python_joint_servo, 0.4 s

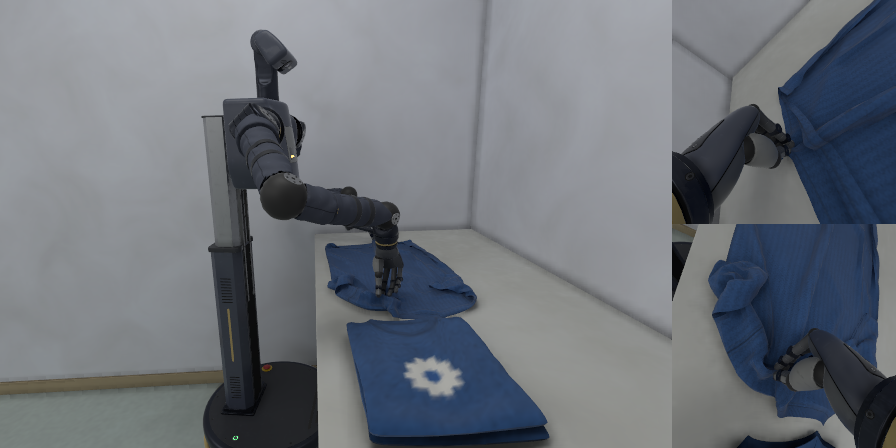R joints 42 57 -70 105 66 -66 -31, 410 -266 36, -10 -41 -90, 21 88 -43, 0, tips 17 38 126, 21 52 126, 9 52 127, -12 47 122, -28 49 110. L joints -20 27 -1 121 7 -63 28, 404 312 31, 3 1 -100, -98 -19 -4, 0, tips 12 -43 123, 22 -48 125, 3 -50 126, -12 -47 122, -28 -49 110. Torso joints 802. Base. Camera 378 -1178 447, -9 97 -23, 100 9 -2
right.servo_j([0.734, 0.986, -1.224, 1.836, 1.151, -1.154, -0.538])
right.gripper.move(0.000)
right.move_thumb(0.017, 0.038, 0.126)
right.move_index(0.021, 0.052, 0.126)
right.move_middle(0.009, 0.052, 0.127)
right.move_ring(-0.012, 0.047, 0.122)
right.move_little(-0.028, 0.049, 0.110)
left.servo_j([-0.342, 0.472, -0.021, 2.108, 0.128, -1.093, 0.495])
left.gripper.move(0.000)
left.move_thumb(0.012, -0.043, 0.123)
left.move_index(0.022, -0.048, 0.125)
left.move_middle(0.003, -0.050, 0.126)
left.move_ring(-0.012, -0.047, 0.122)
left.move_little(-0.028, -0.049, 0.110)
torso.move(0.802)
base.move(0.000, 0.000, 0.000)

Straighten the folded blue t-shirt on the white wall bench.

right.servo_j([0.698, 1.073, -1.168, 1.793, 1.332, -1.030, -0.726])
right.move_thumb(0.021, 0.080, 0.103)
right.move_index(0.019, 0.030, 0.115)
right.move_middle(0.005, 0.038, 0.119)
left.move_thumb(0.020, -0.077, 0.104)
left.move_index(0.018, -0.027, 0.114)
left.move_middle(0.005, -0.039, 0.120)
